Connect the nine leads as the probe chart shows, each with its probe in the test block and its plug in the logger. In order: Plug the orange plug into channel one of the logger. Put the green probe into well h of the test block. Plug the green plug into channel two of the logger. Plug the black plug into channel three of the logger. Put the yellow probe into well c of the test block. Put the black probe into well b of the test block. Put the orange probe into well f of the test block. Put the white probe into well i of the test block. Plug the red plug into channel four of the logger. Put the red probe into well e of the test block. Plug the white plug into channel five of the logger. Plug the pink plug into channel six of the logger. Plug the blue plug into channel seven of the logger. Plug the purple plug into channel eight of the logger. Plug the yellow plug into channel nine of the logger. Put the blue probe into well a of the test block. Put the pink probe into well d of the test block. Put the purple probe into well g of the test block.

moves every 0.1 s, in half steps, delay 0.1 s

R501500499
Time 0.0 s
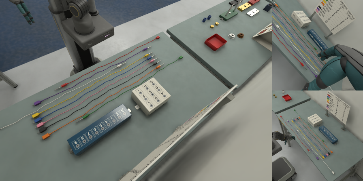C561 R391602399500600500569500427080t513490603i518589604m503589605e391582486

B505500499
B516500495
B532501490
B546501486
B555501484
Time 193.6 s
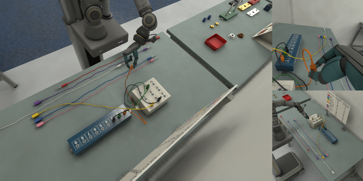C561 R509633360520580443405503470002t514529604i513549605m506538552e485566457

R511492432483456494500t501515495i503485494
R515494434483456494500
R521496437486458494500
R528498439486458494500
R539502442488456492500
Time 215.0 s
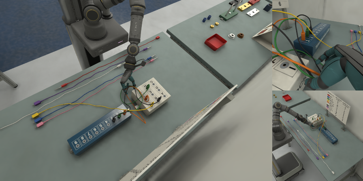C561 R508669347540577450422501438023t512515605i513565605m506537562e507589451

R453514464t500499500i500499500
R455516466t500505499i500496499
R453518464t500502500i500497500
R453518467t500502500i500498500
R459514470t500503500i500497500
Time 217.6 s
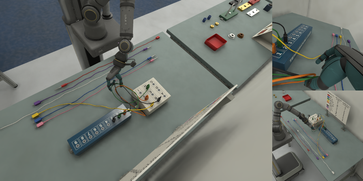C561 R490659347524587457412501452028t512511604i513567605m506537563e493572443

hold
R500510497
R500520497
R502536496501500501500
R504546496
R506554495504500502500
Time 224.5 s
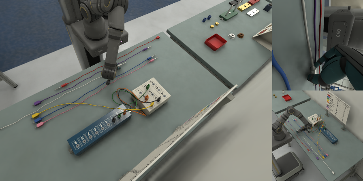C561 R489679398555571544438500579010t512523605i512555605m505537563e488585409

Rt501506499i501495499m500500499
R500500500t502513497i502489497m500500497
Rt502516495i502485495
R500500497t502514495i502486495m500500497
Rm500500497
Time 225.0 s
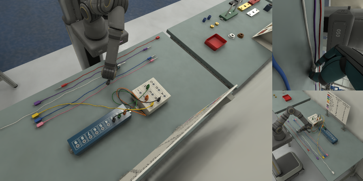C561 R489679398555571544438499579002t512529603i513551604m506537559e488585409

hold
Rm500500497
Rt501507498i501492498
Rt501503499i501496499m500500497
Rt501504499i501495499
Rt501506498i501493498m500500498
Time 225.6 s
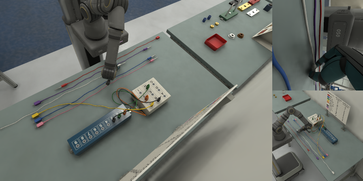C561 R489678397555571544438500579002t513529603i513551605m506537554e488585409

Rt501509497i501492497m500501498
R500496500t501511496i502489496
R500488500t501509497i502491497
R497478497t500504499i500497499
R496466496
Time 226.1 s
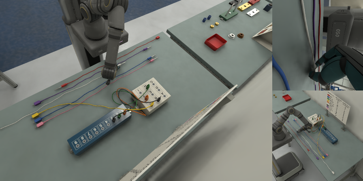C561 R489677397555571544438500579002t513529603i514551604m506538553e488584410

R492458491i500496499m500500501
R486450488
R486458488
R489472491
hold
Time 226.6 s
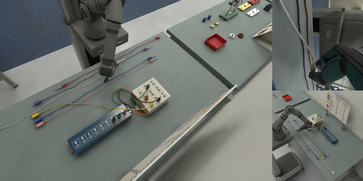C561 R487669396555571544438500579003t512529604i513551605m506538553e485580412

hold
hold
hold
R503490497496496504500
R506480492491492508500
R509468486484486515500
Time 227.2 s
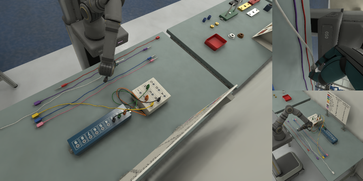C561 R487667395553572543437500578003t512529604i513551605m506538553e485578413

R511460479478482520500
R515456475472478523500
R517454474469476526500
R519456474469476526500
R518458475471476527500
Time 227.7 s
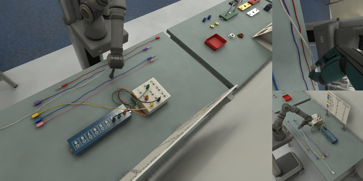C561 R489659390535587535426503567003t512529604i513551605m506538553e486573422

R518460475471478527500
R518460475469476526500
R519464477469476523500
R519466477470476520500
R516470477470474517500
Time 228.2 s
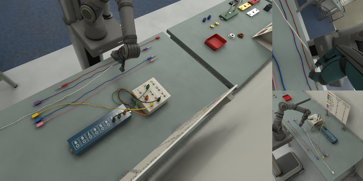C561 R492652385514597519416502554003t512529604i513551605m506538553e487570430

R515472475468472513500
R517472474467470509500
R517472474466470507500
R517474474466468507500
R515474472466468507500
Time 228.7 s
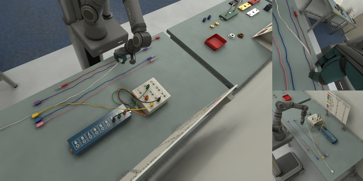C561 R496646379505600498406505534003t512529604i513551605m506538553e486567437

R515478472467470506500
R515478472467470506500
R517480471467470506500
R517480471466470507500
R517482471466470507500
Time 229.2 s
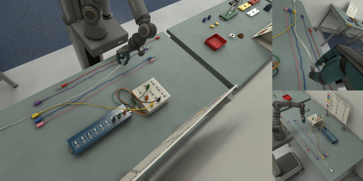C561 R499642373503597476401506512003t513529604i513551605m506538553e483564443

R518484472466470507500
R518486472466470507500
R518486472466468507500e496498528
R518488472467466503500
R519490471472464499500
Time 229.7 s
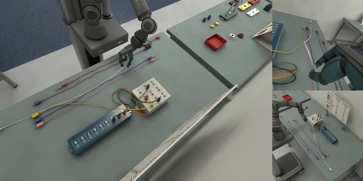C561 R503639367507589455401502489003t513529604i513551605m506538553e482563448

R521490470476462495500i501495499
R522492468479462492500
R522492465481460491500t500505499
R524492464482458489500t500506498i501494498
R524494461482458489500t500508498i501492498
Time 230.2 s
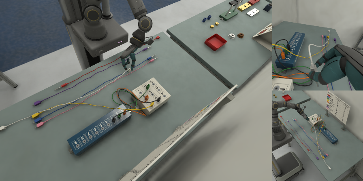C561 R508637360524580446407503462002t512529604i513551605m506538553e477561450

R525494463483458491500t500509497i501491497
R528496460483460491500t500510497i501489496m500500499
R531496460482460489500t501512496i502488495e519508515
R534498457482458489500t501513495i502487495e544522527
R538500456482458489500e574542538
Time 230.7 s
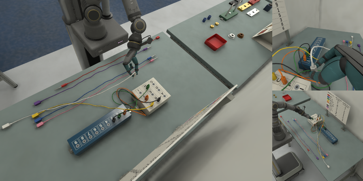C561 R515636352545571447422502437001t512530604i513550604m506538553e478562451

R543510449485458490500t501514495
R544520445490460490500i502487495
R536534456495470491500e613598515
R521540472
R509532486
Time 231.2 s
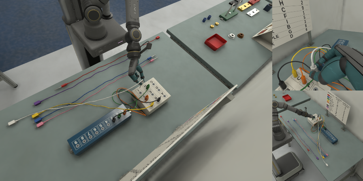C561 R523640344562565455440502420001t512530603i513550604m506538552e498577456

Rt502511496i502489496
Rt501506498i501494498
Rt501505499i501496499
hold
Rm500500501
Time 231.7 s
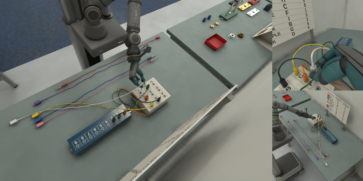C561 R523643343562564455441502420002t512529604i514550605m506538552e501581456

Ri501494498
hold
hold
R499508501497500500500
R499518501493500498500
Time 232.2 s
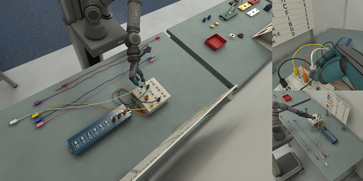C561 R523643343562564455440502420002t512529604i514550605m506538553e502581457

R499526501490500498500e540568525
R499526501490500498500
R497520500
hold
hold
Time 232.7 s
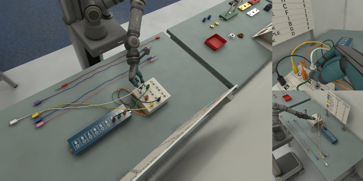C561 R523647343563561452440498420002t512529604i514550605m506538553e508592461

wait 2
R500500497
R501500499e499496499
R501502499e497494497
R499504499
R499510499e502502496
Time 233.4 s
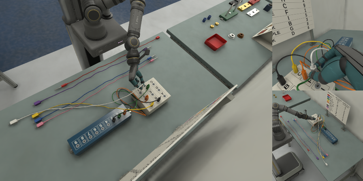C561 R523648343563561452440498420002t512529604i514550605m506538553e508592460

R497512500t502507498i500495499
R497512500
hold
R499502499
hold
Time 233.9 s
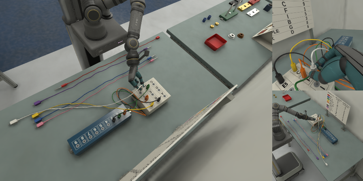C561 R523650343563561452440498420002t513530604i513551605m506538553e509593460

hold
R501504499t501510497i502490497e500498497
R501508499i502489496
R501514499t501511496i502489496e503504494
R499518499m500500499
R499522499
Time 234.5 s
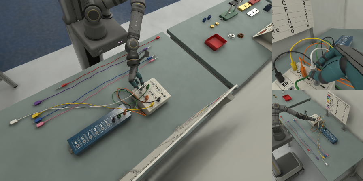C561 R523651343563561452440498420001t513530604i514550605m506538553e509594459

R497524497e507514496
R499524499
R500522497t502514495i502487495
R500516497t501516494i502484494
Rt501519492i503482492
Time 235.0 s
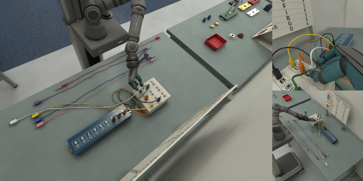C561 R523655343563561451440498420001t514530604i514550605m506538552e510596459

Rt501521491i503480491
Rt501523490i501477489
Rt501524489i498476488
Rt502524489
hold
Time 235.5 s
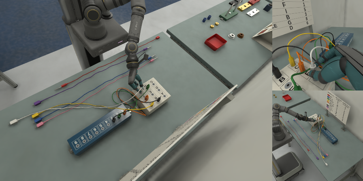C561 R523656343563561452440498420000t513531604i515550605m506538552e510597459

R500508497t503527486i504473485e500502497
R501514499t504528485
R501520499i505472484e504508496
R500522500
R500522500e506510495
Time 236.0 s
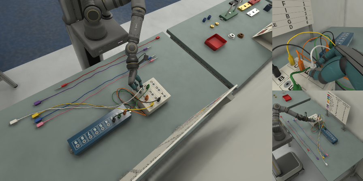C561 R523658343563561451440498420000t513531604i514550605m506538552e511598458

R500520500
R500516497
hold
R500512497
hold
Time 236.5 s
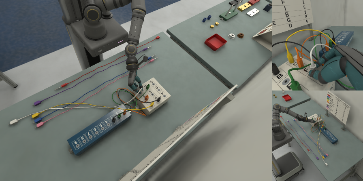C561 R523659343563560451440498420000t515531604i514549605m506538552e511599458

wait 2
R501506499
R500502497t501522490i504478489
R500500497t500508498i501492498
Rt500499500i500501500
Rt500499500i500501500
Rt500499500i500501500
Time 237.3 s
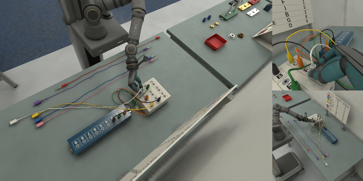C561 R523659343563561452440498420003t515529604i514551605m506538552e511598458

Rt500498500i500501500
Rt500494500i500505500m500500501
Rt499493500i499506500m500499505
Rt499495500i500504500m500500506
Rt499498500i500501500m500500505
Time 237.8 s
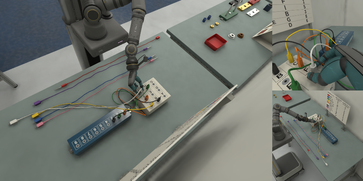C561 R523659343563561452440498420011t514523604i513557605m506537555e511598458

Rm499500505
R494492505
R488482511i499500500m500499503
R480470519m500500501
R475460523m500500501
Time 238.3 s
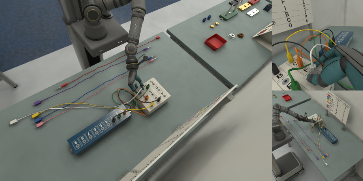C561 R522658344563561452440498420012t513522604i513557605m505536562e510596459

R472454529
R471452530
R472456526
R477466519
R485478511
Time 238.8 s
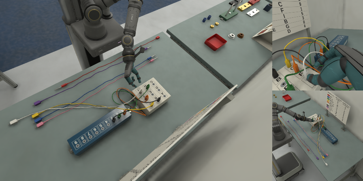C561 R517649350563561452440498420013t513522604i512558605m505536562e504587465

hold
hold
hold
hold
R500498506504506502500
R501496516507514504500
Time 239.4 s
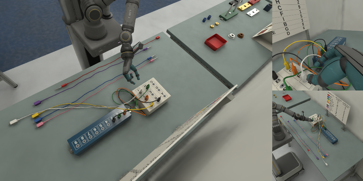C561 R516647351563561452440498420013t513522604i512558605m505536562e503585465

R505496528514524509500
R509494539519532512500
R513494546522536515500
R514494550523538516500
R517494553525538515500
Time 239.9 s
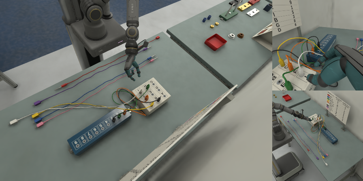C561 R517646358549570448427501432013t513522604i512558605m505536562e494576467

R519496556525540515500
R521496557525540515500
R521496557526540517500
R522496559526540517500
R523496557528540515500
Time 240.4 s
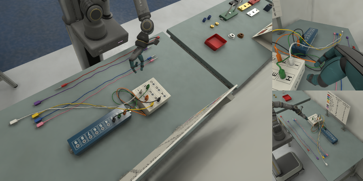C561 R520645370527583451411502455013t513522604i512558605m505536562e492573465

R523498557529538511500
R522500559532536505500
R523502560535534500500
R526504563537534498500
R529506566537532498500
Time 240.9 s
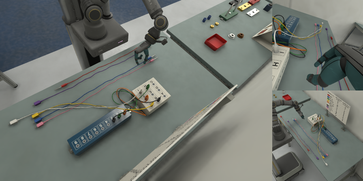C561 R524645383511593465402504480013t513522604i512558605m505536562e495574460

R530508568538532500500t499499500
R530510568537534498500
R530510568537534498500
R530512568537534498500
R529512569537534498500
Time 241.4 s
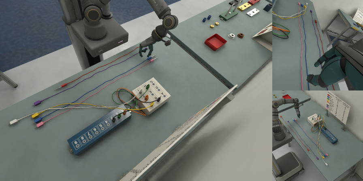C561 R530647397505599487400506505013t513521604i512558605m505536562e499577455

R530514570537534498500
R531516572537534498500
R534520575538534497500
R535522576538534497500
R534522580536534491500
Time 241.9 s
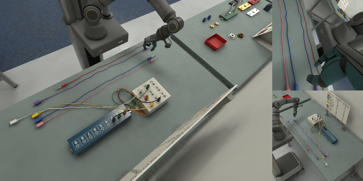C561 R536650413506599511404503529013t512521604i512558605m505536562e502581451

R532522585534534487500
R526524593532534481500
R523526601532534478500
R523528607531534477500
R522530608531534477500
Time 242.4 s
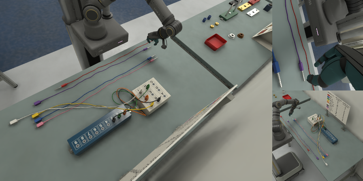C561 R543655433521593530414503550013t512521604i512558605m505536562e500578452

R524532608531534477500
R527534606531532477500
R530538603531532477500e494496517
R535544599529532478500
R538554590526530481500
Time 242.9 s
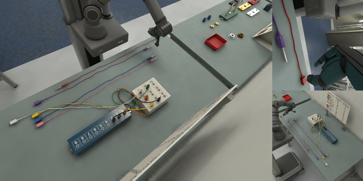C561 R549661455542580542427502569013t512521604i512558605m505536562e498576455

R541560579523526484500
R537562561515518489500
R530556541
R518538522
R508520509
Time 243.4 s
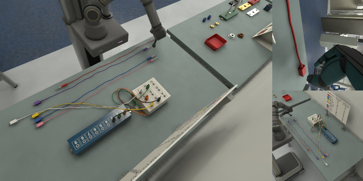C561 R557672470555571544437499578013t512521604i512558605m505536562e502582457

hold
hold
hold
R501506504
R504512510
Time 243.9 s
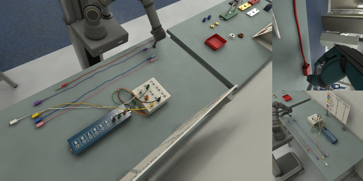C561 R558674471555571544438499578013t512521604i512558605m505536562e503583457

R504526510
R501532507
R499528501
hold
hold
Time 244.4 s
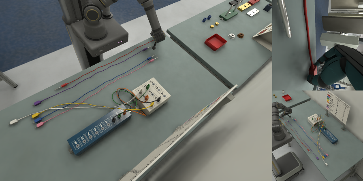C561 R559679472555571544438499578013t511521604i512557605m505536562e505585457

hold
Rt501502500i500498500
Rt502504499i501495499
Rt502512498i502488497m500500498
Rt503518495i503481494m500500497
Rt502517495i503481494
R502504496t502514495i503483494m500500497
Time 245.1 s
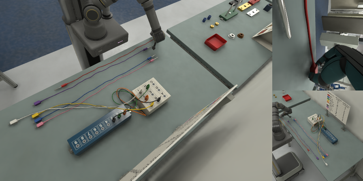C561 R558679473555570545438499578004t512528603i513553604m505536560e505586457

Rt502514495i503483494
Ri503482494m500500497
Rt502514495
Rt502515495i503481493m500500497
hold
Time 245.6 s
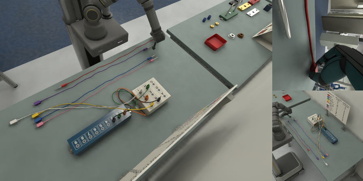C561 R558679473555571545438499578003t512529603i513553605m505537555e505586457

hold
R502496496m500501498e498500507
R502486496
R497472494
R493458493t502513495i503484494
R486448488t501508498i502490497
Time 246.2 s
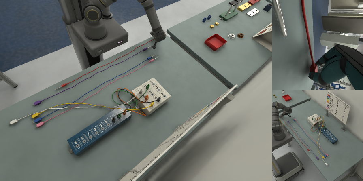C561 R558675472555571544438499578004t512528603i513552605m505538553e503584458

R483446488t501506499i502492498
R486460488i501492498
Rt501507498
R496492496
hold
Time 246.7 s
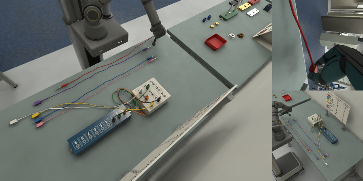C561 R556668470555571544438500578005t512527604i513552605m505538553e500578457

hold
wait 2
R495486488497498503500
R487468477493496507500
R476446460488492514500
R465430445482488519500
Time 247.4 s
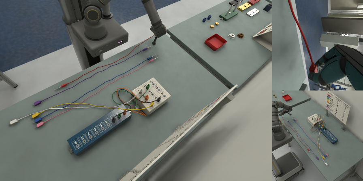C561 R554664468552574543437500577005t512527604i513552605m505538553e497576457

R458424435479484525500t501509497i501491497e467468500
R453424429476482527500t501511497i502489497
R452440428474480527500t501513496i502487496
R455454425471478524500t502514495i503486495
R455468425469474523500t502516494i503484493
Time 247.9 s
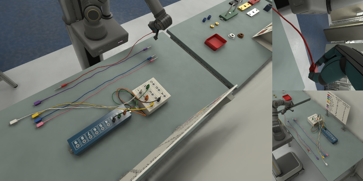C561 R545652454534588534428501569004t512527604i513552605m505538553e492571456

R457474425468474522500t502518493i503482492
R459478426470472520500
R460482425468474519500
R460484425468474519500
R462486426467474520500
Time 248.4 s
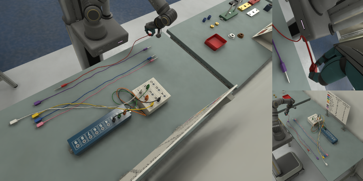C561 R536647438516597519416504554004t512528604i514551605m505538553e491570456

R460486428468472522500
R462486426468472522500
R460484425470472520500
R460486422468474519500e501504513
R457484422468472513500
